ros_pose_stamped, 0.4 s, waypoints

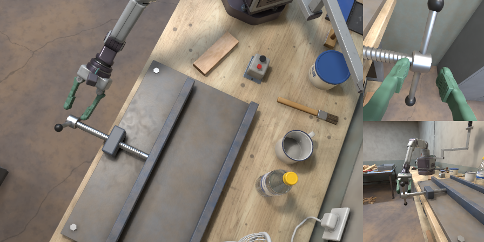R 649 222 957, 72 54 -44, 62 -78 5, 41. Camera 533 578 1949, -14 -22 -96, -94 34 6
pose: {position: {x: 0.6487, y: 0.2216, z: 0.9572}, orientation: {x: -0.797, y: -0.290, z: -0.506, w: 0.155}}
gripper: {position: 0.0407}

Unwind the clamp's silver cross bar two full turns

pose: {position: {x: 0.6930, y: 0.2672, z: 1.0072}, orientation: {x: -0.772, y: -0.276, z: -0.546, w: 0.174}}
